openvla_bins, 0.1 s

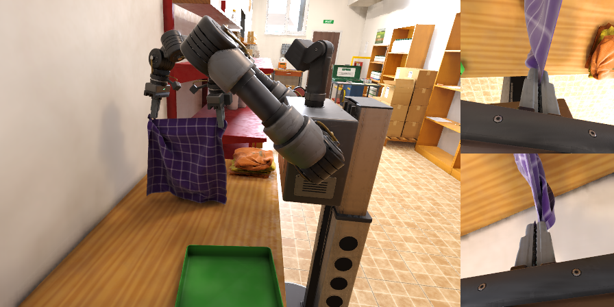R -297 -152 1074, -22 93 30, -26 24 -94, 2. L -32 -108 998, 8 87 48, 29 -49 83, 2. Base. Camera 1414, 4 -93 -36

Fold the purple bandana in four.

126 134 124 127 128 129 0 125 134 123 127 127 128 6 128 128 128
